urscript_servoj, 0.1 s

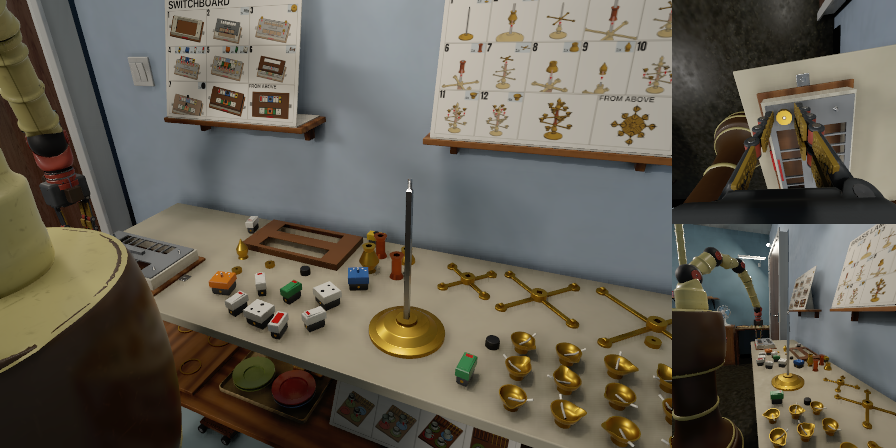R joints -41 46 30 72 0 31 147, 518 421 63, 0 -1 -100, 96 -27 0, 33. Torso joints 340. Base. Camera -256 -534 593, 85 28 -45, 29 -96 -5
servoj([-0.7129, 0.8065, 0.5316, 1.2571, -0.0073, 0.5449, 2.5680])
rq_move(190)
set_torso([0.340])
set_base([0.000, 0.000, 0.0000])

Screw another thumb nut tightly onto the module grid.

servoj([-0.7131, 0.7763, 0.5339, 1.2781, -0.0113, 0.5449, 2.5628])
set_base([0.000, 0.000, -0.0001])
